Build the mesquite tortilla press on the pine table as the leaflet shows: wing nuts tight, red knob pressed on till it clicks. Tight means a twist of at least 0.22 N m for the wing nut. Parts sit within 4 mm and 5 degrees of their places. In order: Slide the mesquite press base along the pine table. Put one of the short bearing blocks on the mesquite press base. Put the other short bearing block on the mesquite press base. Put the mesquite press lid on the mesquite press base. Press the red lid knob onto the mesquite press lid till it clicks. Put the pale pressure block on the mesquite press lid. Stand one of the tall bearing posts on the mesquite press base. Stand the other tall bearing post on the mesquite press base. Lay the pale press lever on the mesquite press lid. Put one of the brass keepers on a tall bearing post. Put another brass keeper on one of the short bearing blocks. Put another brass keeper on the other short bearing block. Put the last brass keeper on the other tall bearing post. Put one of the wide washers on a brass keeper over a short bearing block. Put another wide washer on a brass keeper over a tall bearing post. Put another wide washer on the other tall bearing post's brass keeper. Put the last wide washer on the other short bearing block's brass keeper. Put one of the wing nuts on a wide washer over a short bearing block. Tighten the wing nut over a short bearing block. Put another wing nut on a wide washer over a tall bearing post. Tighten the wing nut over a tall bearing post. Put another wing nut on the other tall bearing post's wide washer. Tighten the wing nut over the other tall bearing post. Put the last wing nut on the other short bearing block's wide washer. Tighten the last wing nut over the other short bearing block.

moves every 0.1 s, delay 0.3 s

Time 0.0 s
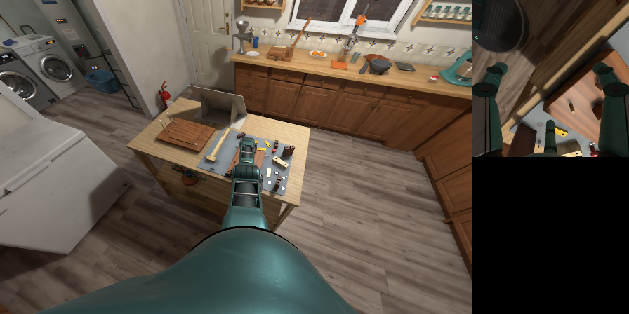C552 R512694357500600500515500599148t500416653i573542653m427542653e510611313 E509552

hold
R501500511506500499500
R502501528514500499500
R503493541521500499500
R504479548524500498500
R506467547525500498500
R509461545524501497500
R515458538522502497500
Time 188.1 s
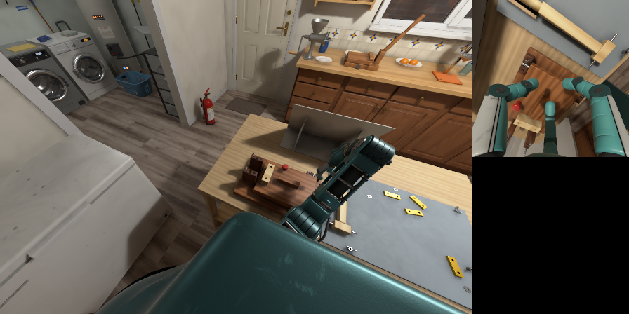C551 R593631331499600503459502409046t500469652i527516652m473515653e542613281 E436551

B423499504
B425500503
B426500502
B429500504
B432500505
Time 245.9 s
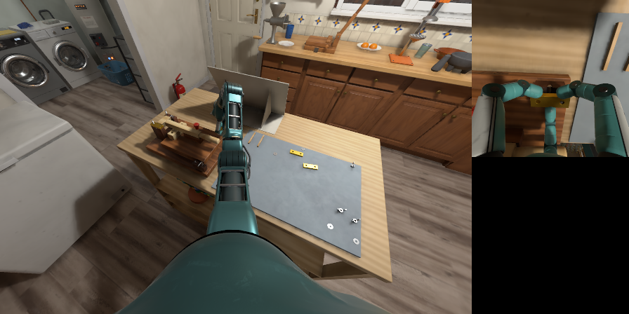C551 R488631397501600502558501419028t500477636i517510635m479512636e500599321 E496551

R500500500
hold
hold
hold
Rt500501499i499499499
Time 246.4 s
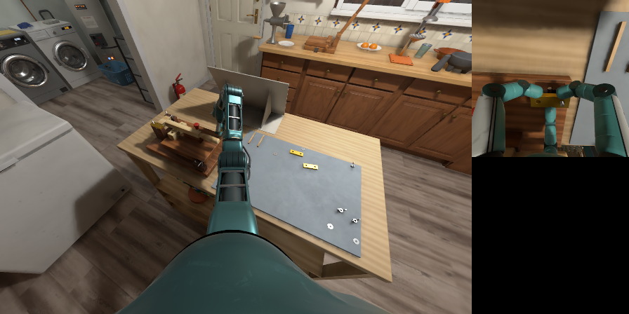C551 R488633397501600502558501419028t500478636i517510635m479512636e500600320 E496551

Rt500498500i503502500m501499499
Rt500495501i507504501m498501500
Rt500494501i508505501m496502500
hold
hold
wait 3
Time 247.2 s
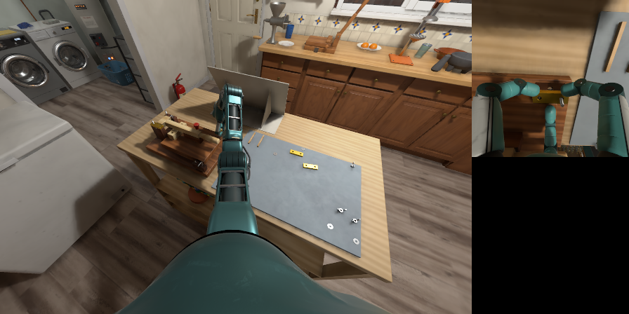C551 R488632397501600502558501419040t500472636i524514636m476514636e500600320 E496551

hold
R500498500
R500493500
R500485500
R501477500
R501472500
R500469500
R500475500
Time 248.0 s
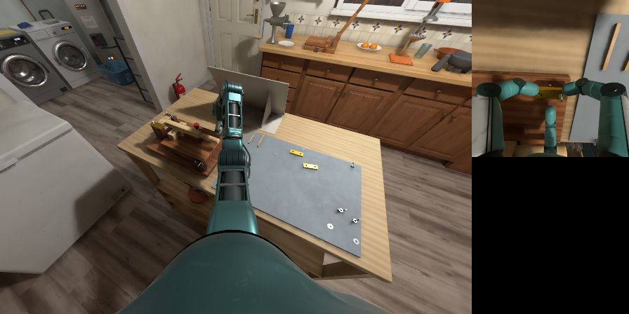C551 R488629397501600502558501419042t500471636i525515636m475515636e500598321 E496551

R500487500
hold
hold
hold
hold
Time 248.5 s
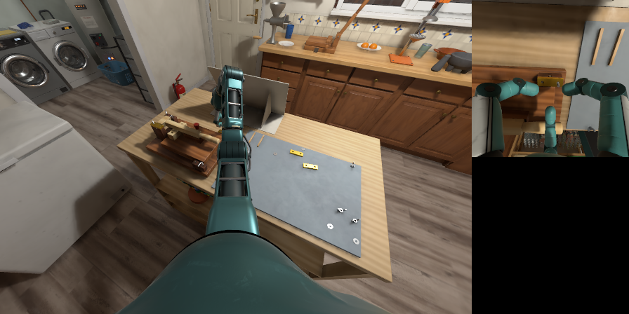C551 R488617397501600502558501419042t500471636i525515636m475515636e500592324 E496551

R514500494
R531501487
R547502482499500500500
R555502480
R559502480499499500500
R559503481
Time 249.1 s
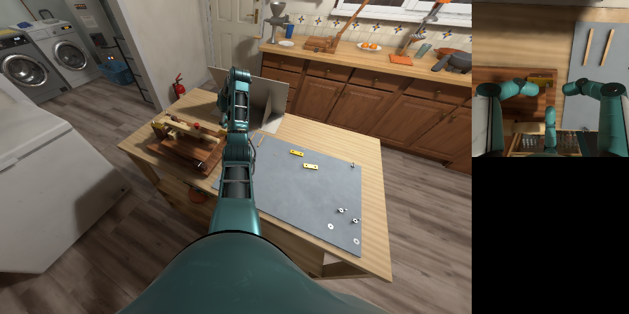C551 R497618394501600502558501419042t500471636i525515636m475515636e503594323 E496551

R560503483
R560504484
R561505485499500501500
R561506486
R560507487499499500500
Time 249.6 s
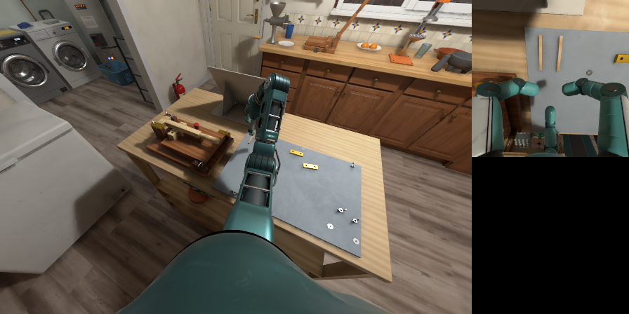C551 R527619384501600501559501419042t500471636i525515636m475515636e521600318 E496551

R559509488
R559511489
R557514489
R547518492500500500500
R534520495
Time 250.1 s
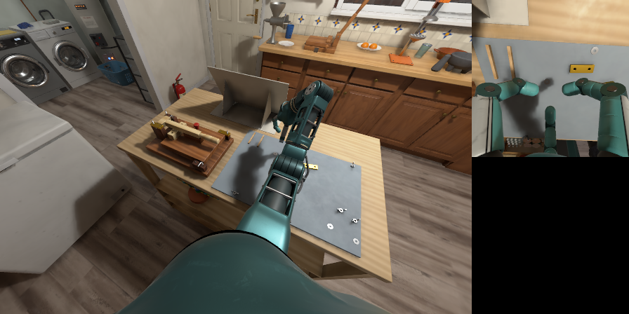C551 R558623377500600500560500420042t500471636i525515636m475515636e539596313 E496551

R517514498
hold
hold
hold
R500500500
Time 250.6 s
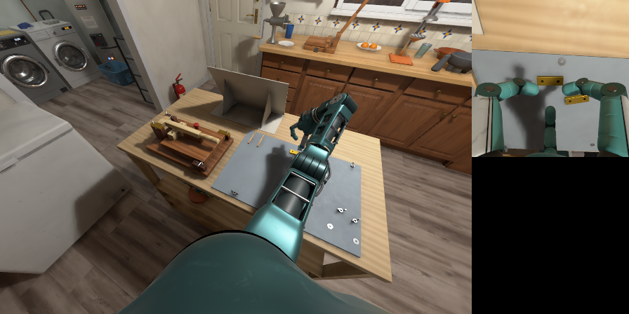C551 R576631374499600500560500420042t500471636i525515636m475515636e549590309 E496551

R500503500
R500516500
R499530501
R499536501
R500532501500501499500
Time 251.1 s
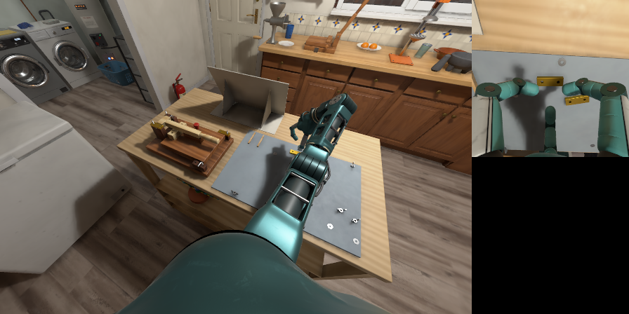C551 R576632375500600500560500420042t500471636i525515636m475515636e549590309 E496551

R500524500
R500514500500500500500
R500507499
hold
R500501500
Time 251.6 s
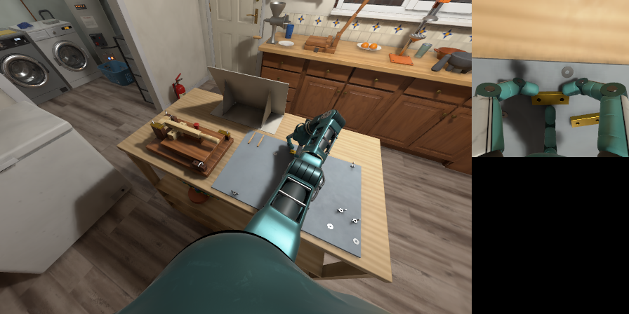C551 R576647375500600500559499419042t500471636i525515636m475515636e548595307 E496551

hold
Rt500504500i498499500m502499500
Rt500506500i496498500m504498500
hold
Rt500503500i496498500m504498500
Rt500502500i496498500m504498500
Rt500502500i496498500m499500500
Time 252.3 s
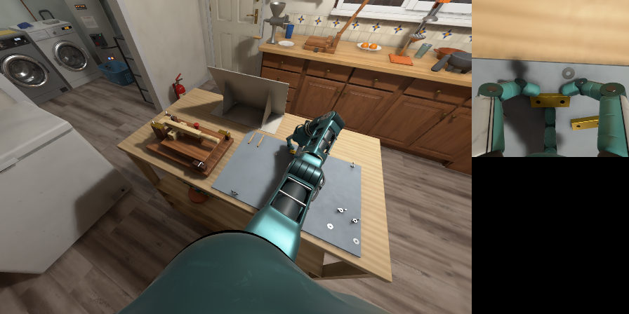C551 R576648375500600500559500420037t500474636i524514636m476514636e548595307 E496551

Rt500497500i496498500
Ri496498500
Ri496498500
Rt500501500i499500500m502499500
Rt500504499i497498498m504497498
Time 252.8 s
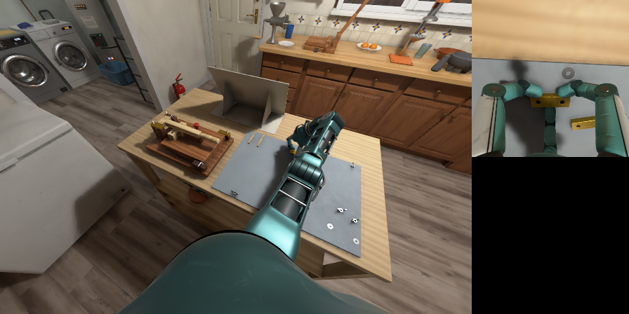C551 R576648375500600500559500420031t500476636i518511636m477513636e548595307 E496551

Rm505497498
Rt500503499
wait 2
R500497500
R500492500
R500483500
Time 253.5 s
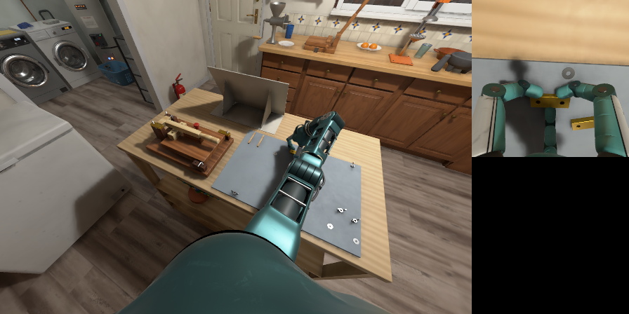C551 R576648375500600499559500420028t500478635i517510636m478513636e548595307 E496551

R500474500
R500465500
R500459500
R500452501
R500448500
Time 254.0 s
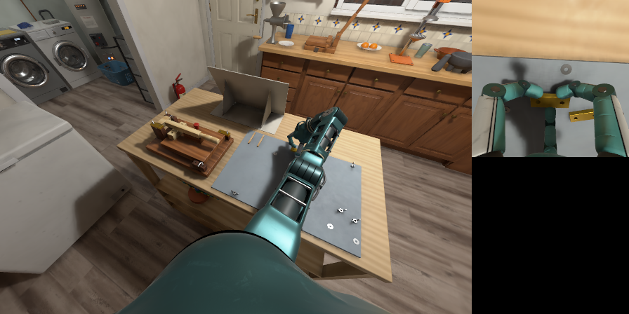C551 R576642375500600500559500420028t500478635i516509636m478513636e548594307 E496551

R500452500
R500463499
R499479499
hold
hold
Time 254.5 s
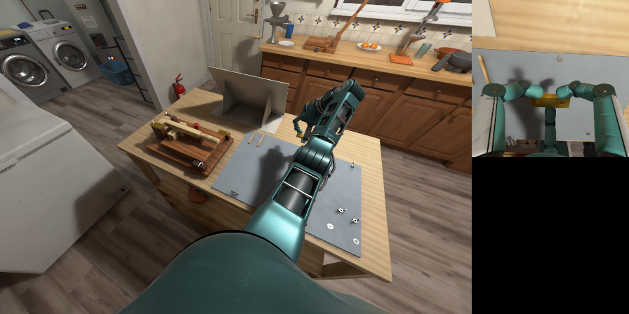C551 R576618375500600500559500420027t500478635i516509636m478513636e550583310 E496551

hold
R500500500
R500499500
R500494500e500495500
R500486500e500487500
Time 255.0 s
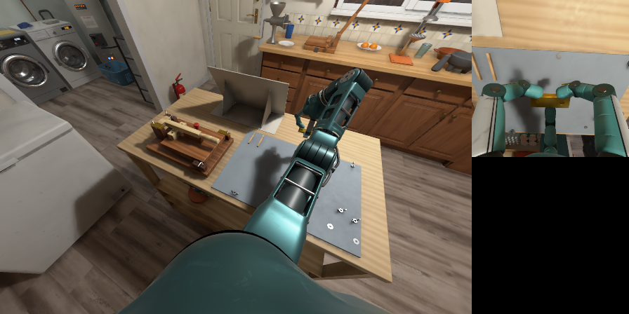C551 R576613375500600500559500420027t500478635i516509636m478513636e551580311 E496551

R500478500e500480500
R500475500e500477500
R500478499e500479500
R500482500e500481499
R500491500e499489499
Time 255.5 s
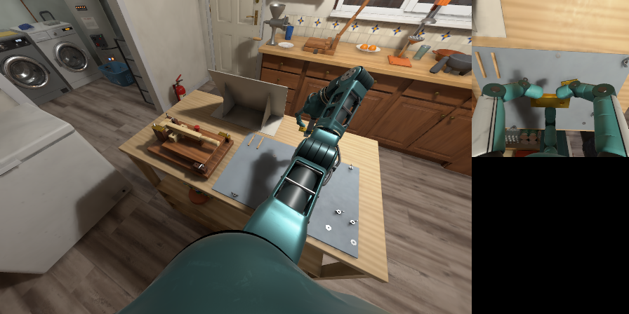C551 R576611375500600500559500420027t500478635i516509636m478513636e551579311 E496551

hold
hold
hold
hold
hold
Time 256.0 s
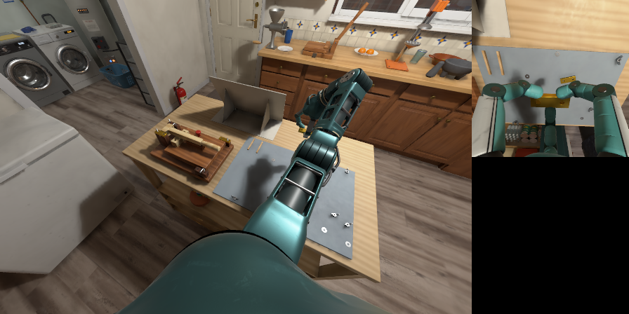C551 R576613375500600500559500420027t500478635i516509636m478513636e551579311 E496551

B500500503
B500500511
B500500522
R498499501 B500500533
B500500542
B500500550
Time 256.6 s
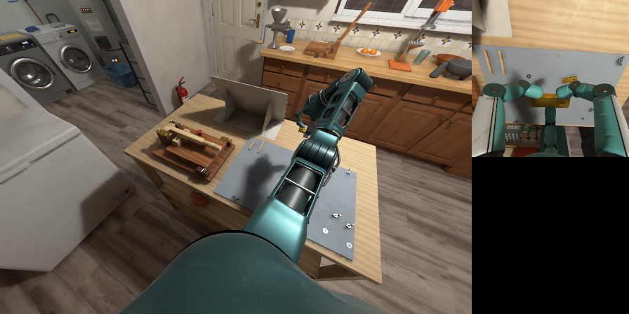C551 R576613375500600500559500420027t500478635i516509636m478513636e551579311 E496551

B500500559
R499500500 B500500566
B500500572
B500500577
R499499500 B500500581
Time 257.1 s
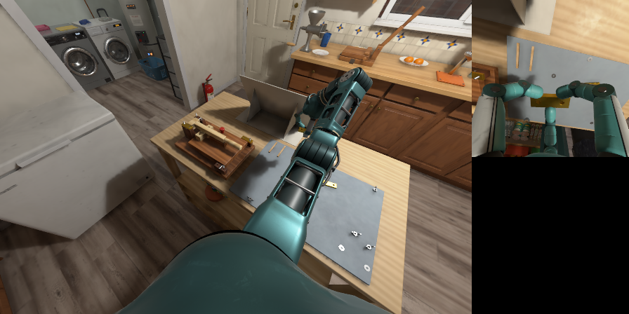C551 R576613375500600500559500420027t500478635i516509636m478513636e553579310 E496551

B500500583
B500500585
B500500585
R499499500 B500500584
B500500582
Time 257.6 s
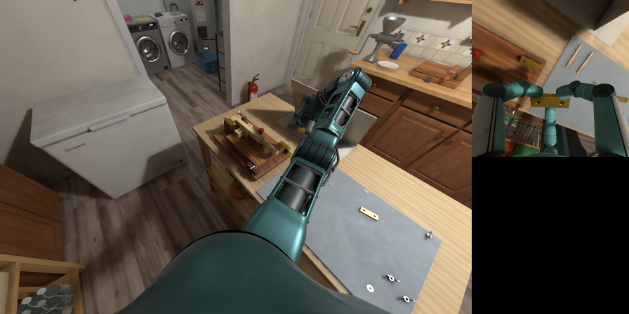C551 R576613375500600499559500420027t500478635i516509636m478513636e553579310 E496551

B500500579
B500500574
B500500568
R501499499 B500500562
B500500554
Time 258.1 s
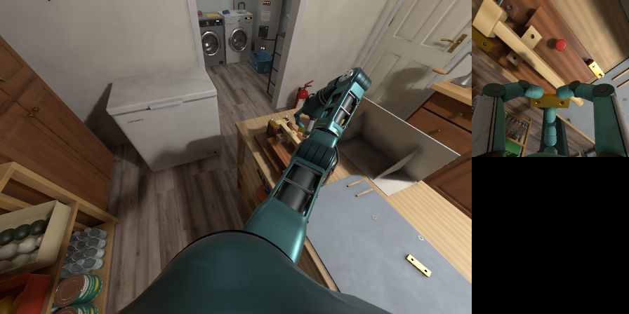C551 R575613375500600499559500420027t500478635i516509636m478513636e553579310 E496551

R501500499 B500500545
R501500499 B500500535
B500500526
R501499499 B500500517
R501499499
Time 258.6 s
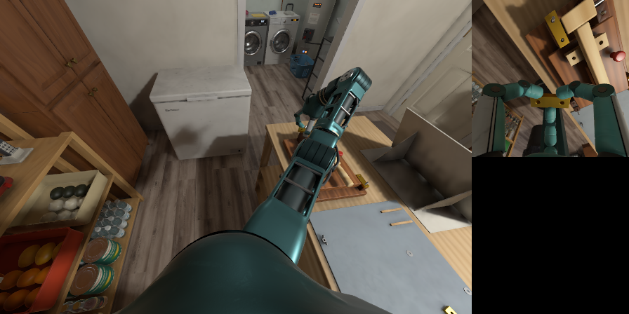C551 R576613375500600499559499420027t500478635i516509636m478513636e552579310 E496551

hold
hold
hold
R500500500
hold
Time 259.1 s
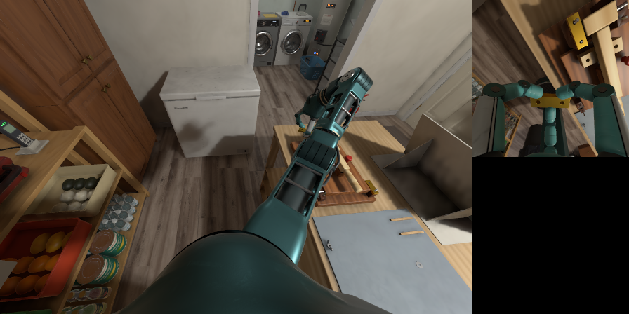C551 R576613375500600500559500420027t500478635i516509636m478513636e551579311 E496551

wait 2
E491499
E467498
E434496
E400494
E376493
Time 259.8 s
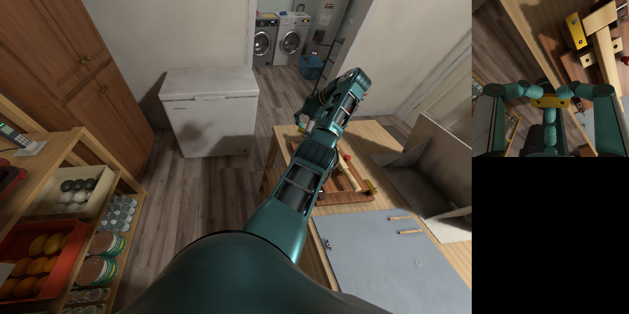C551 R574613376500600500561500421027t500478635i516509636m478513636e550579312 E495551

E364492
E369492
E389493
E422496
hold
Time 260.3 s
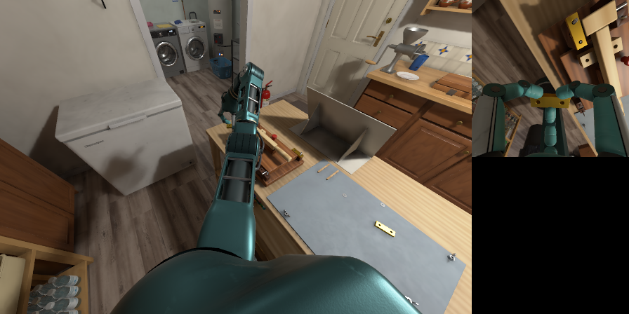C549 R487613391500600500593500464027t500478635i516509636m478513636e500580324 E464549

hold
hold
hold
hold
hold
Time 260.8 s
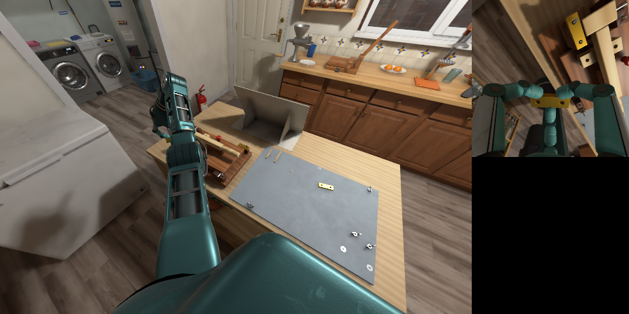C548 R434614377500600500600500497027t500478635i516509636m478513636e469580317 E444548

hold
R514500495500508500500
R529501490500517500500
R543503486502525501500
R548503485503530502500
R551505485504532502500
R550507485505532502500
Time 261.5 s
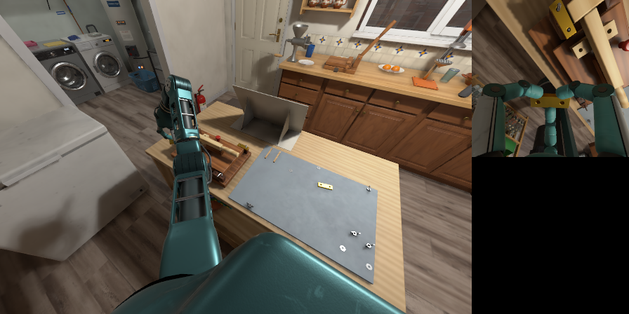C548 R441614374500600500598500482027t500478635i516509636m478513636e472588316 E444548

R550512480504532502500
R549519475501532502500
R546528471499529501500
R538536470497525501500
R525539470493517500500
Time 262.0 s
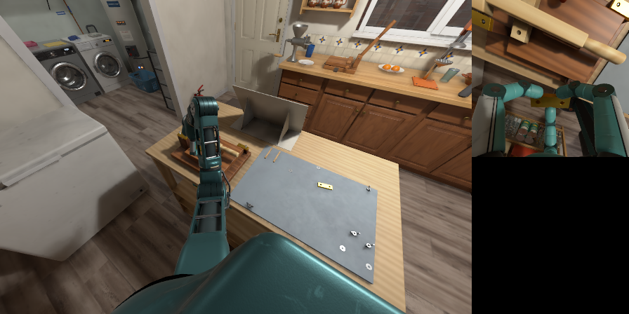C548 R467618365498600509573508432027t500478635i516509636m478513636e484611308 E444548

R513536473490508499500
R505522483492503499500
R501508493
hold
hold
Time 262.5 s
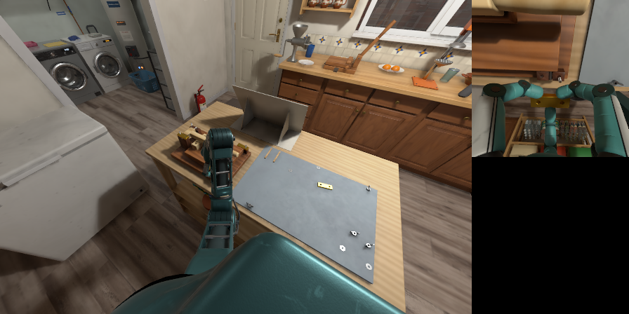C548 R481636351499600500548501413027t500478635i516509636m478513636e491628294 E444548

R502500508499499500500
R505502515
R506506516499499500500
R504510511499499501500
R502510505
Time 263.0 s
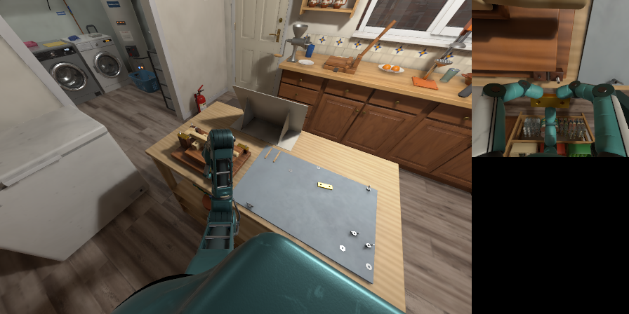C548 R482637352499600498548499413027t500478635i516509636m478513636e491629294 E444548

R501508501
R500507500
R500506500
R500504500
hold
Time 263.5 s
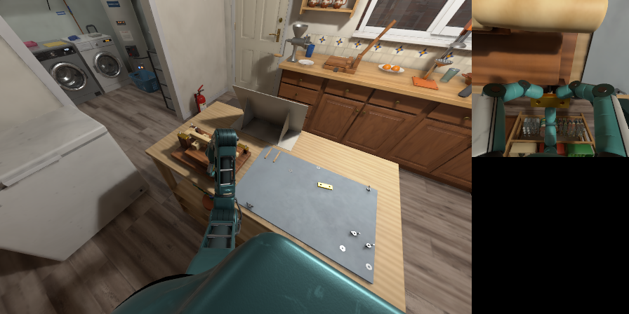C548 R483641356498600497549498413027t500478635i516509636m478513636e493628294 E444548

hold
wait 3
R499500499
hold
hold
hold
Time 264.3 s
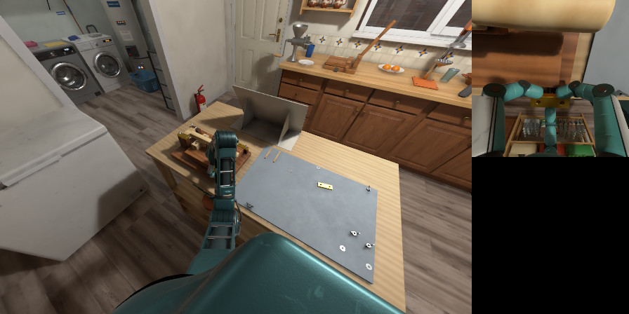C548 R483643356498600497549498413027t500478635i516509636m478513636e493629293 E444548

R500503500
R500506499
R500507499
R500505500
hold
hold
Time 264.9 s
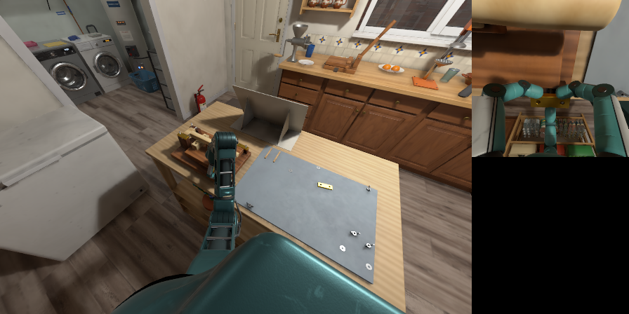C548 R483644355498600497549498413027t500478635i516509636m478513636e493630292 E444548

hold
R500500499i499499499
Rt500498500i503502500m501499499
Rt500494501i507504501m498501500
Rt500493501i508505501m497502500
Rt500494501
Rt500498500
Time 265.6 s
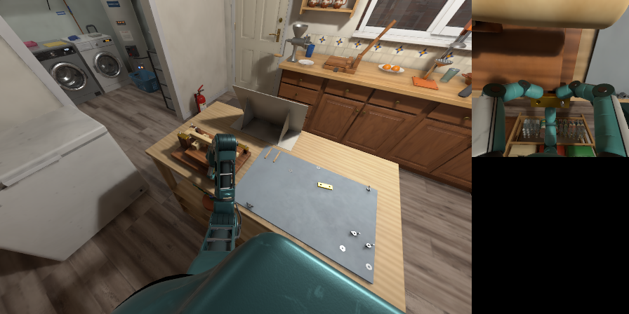C548 R483646355498600497549498413028t500478635i517510636m478513636e493630291 E444548

hold
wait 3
R500497500
R500492500
R500484501
R500476501
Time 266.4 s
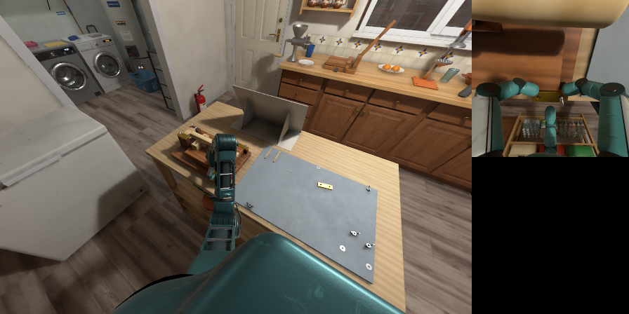C548 R483646355498600497549498413041t500471636i525514637m475514636e493630292 E444548

R499470503502500500500
R499468508504500500500
R499475508505500500500
R500487505
hold
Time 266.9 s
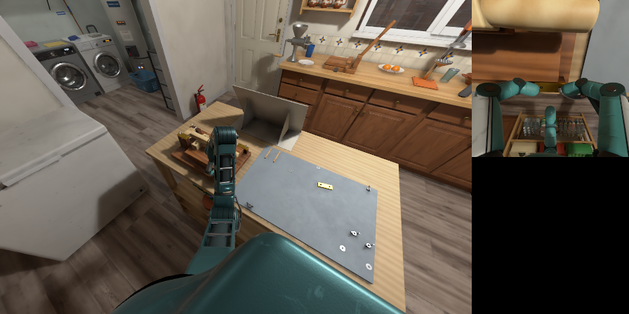C548 R483636356498600498549499413041t500471636i525514637m475514636e493626296 E444548

hold
hold
R516495503500503500500
R535491506499507500500
R553491508499511500500
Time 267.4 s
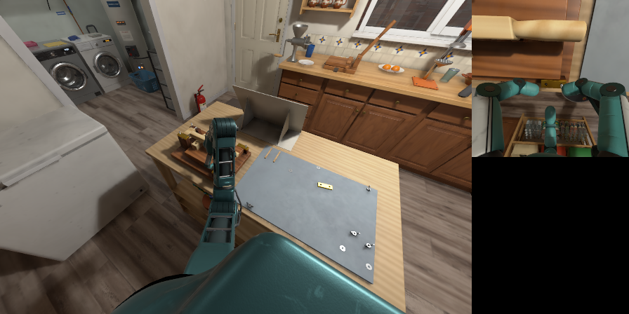C548 R483630358498600502549503413041t500471636i525514637m475514636e492623299 E444548

R562494508499513500500
R566497507500514500500
R566498505500514500500
R566500502500514499500
R566501500500513499500
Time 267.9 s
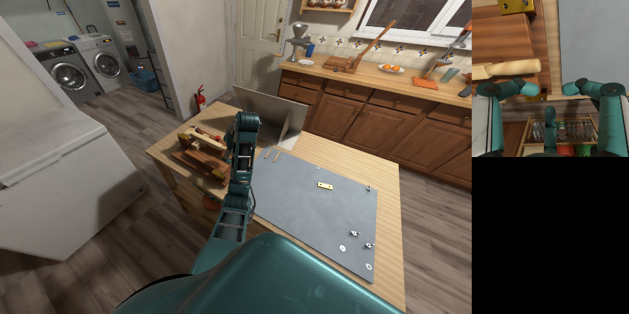C548 R505627362498600501534502406041t500471636i525514637m475514636e503619302 E444548

R567503498500513499500
R567503495500513499500
R566505492500512499500
R565505490500512499500
R565506488500512499500
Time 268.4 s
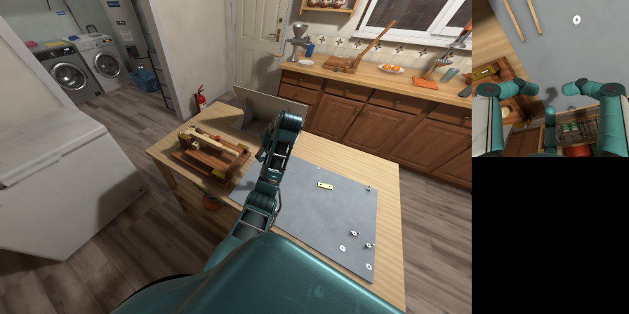C548 R540627362498600501511501401041t500471636i525514637m475514636e520614300 E444548

R565507486500512499500
R563510483500511499500
R562511480500511499500
R560515478500511499500
R557518477500510499500
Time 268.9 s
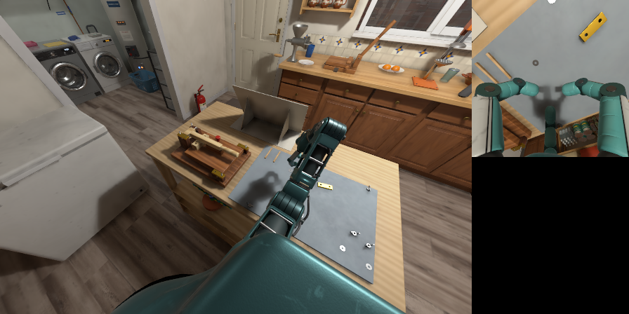C548 R574631356499600500489500401041t500471636i525514637m475514636e537608295 E444548

R546524481500508499500
R533526485500506499500
R517518492
R505507498
hold
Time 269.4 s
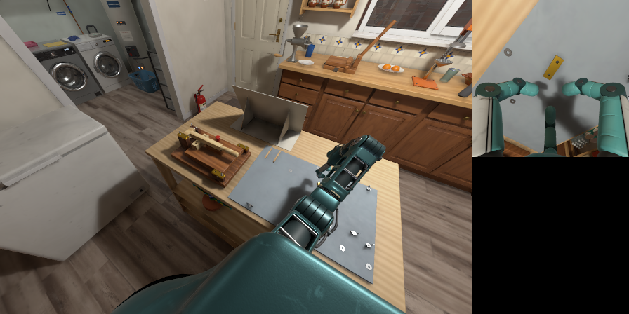C548 R602640346499600500472499404041t500471636i525514637m475514636e549602288 E444548

hold
hold
R500500500500501500500
R500509500
R500524501
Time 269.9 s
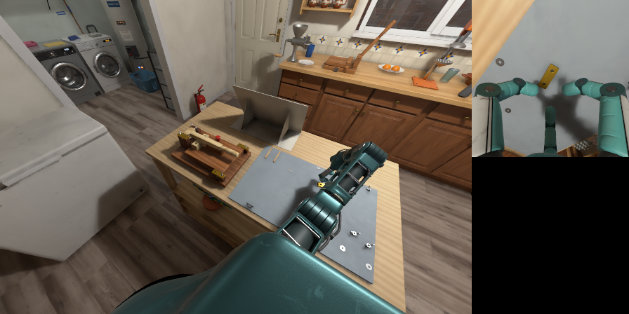C548 R605644345500600500471500404041t500471636i525514637m475514636e551602286 E444548

R500535501
R500535501
R500528500
R500520500
R500511500
